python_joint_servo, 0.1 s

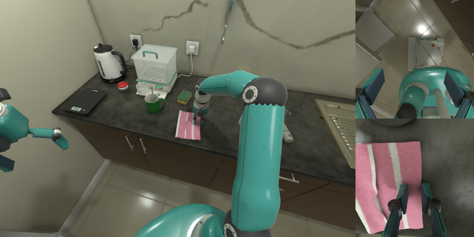R joints 17 32 91 -24 54 33, 504 -378 876, 0 0 -100, -59 -80 0, 23. L joints -24 12 80 -18 96 23, 417 169 1167, 0 0 -100, 0 -100 0, 96. Torso joints 502. Camera 128 -38 1476, 57 -32 -76, -49 -87 0
right.servo_j([0.304, 0.551, 1.581, -0.417, 0.946, 0.568])
right.gripper.move(0.023)
left.servo_j([-0.413, 0.206, 1.397, -0.320, 1.677, 0.402])
left.gripper.move(0.096)
torso.move(0.502)

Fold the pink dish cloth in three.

right.servo_j([0.299, 0.557, 1.579, -0.420, 0.943, 0.576])
right.gripper.move(0.012)
left.servo_j([-0.414, 0.208, 1.394, -0.320, 1.679, 0.403])
